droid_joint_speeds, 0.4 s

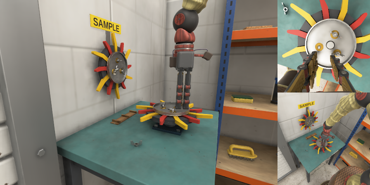R joints 21 15 40 97 0 28 -39, 497 -181 112, 0 0 -100, 31 -95 0, 35. Torso joints 317. Base. Camera 430 372 260, 39 -90 -21, -92 -40 0

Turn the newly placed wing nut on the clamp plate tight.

[0.05, 0.20, -0.08, -0.24, 0.00, 0.12, -0.05, 0.74, 0.000, 0.000, 0.000, 0.000]
